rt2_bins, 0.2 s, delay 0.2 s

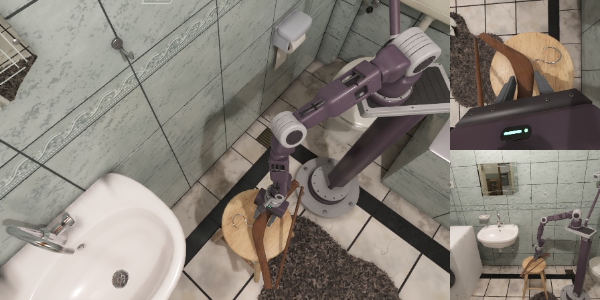R 440 257 535, 19 28 -94, 83 -55 1, 47. Camera 559 467 1658, 1 -41 -91, -100 5 -3

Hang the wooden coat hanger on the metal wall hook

0 128 128 132 128 128 128 169
